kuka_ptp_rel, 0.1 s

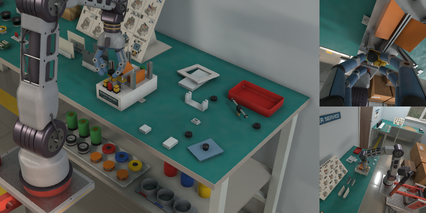R joints -11 6 113 -4 76 77, 680 54 118, -23 -11 -97, 43 -90 0, 32, tips 18 -24 147, 18 24 147, -18 23 147, -18 -23 147. Torso joints 156. Base. Camera -389 -1053 1100, 62 51 -59, 64 -76 2

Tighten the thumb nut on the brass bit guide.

PTP_REL {A1 -0.43, A2 -0.17, A3 0.21, A4 -0.92, A5 -0.34, A6 -3.21}
